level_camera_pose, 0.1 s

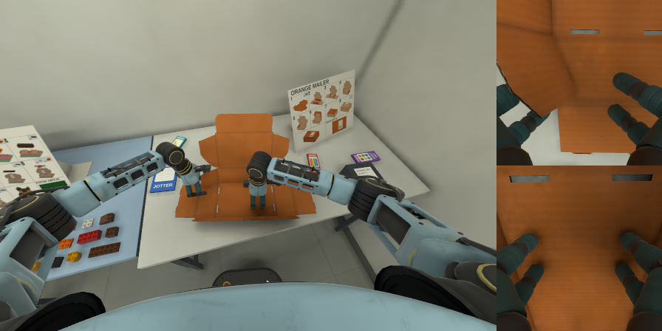R 35 636 306, 0 100 0, 3 0 -100, 80, tips 19 -48 131, 19 48 131, -19 48 131, -19 -48 131. L -192 618 345, 26 97 2, 3 1 -100, 61, tips 19 38 120, 19 -39 120, -19 -38 120, -19 38 120. Base. Head -4 54. Camera 652, 0 81 59, 100 0 0
R509659327500600500503500400080t500500500i500500500m500500500r500500500 L452654336526597502503501400061t500500500i500500500m500500500r500500500 B500500500 E500500

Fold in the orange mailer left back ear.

R509660326500600500503500400080i500501500m500501501r500501501 L460651331526597501503500400060i500501500m500500499
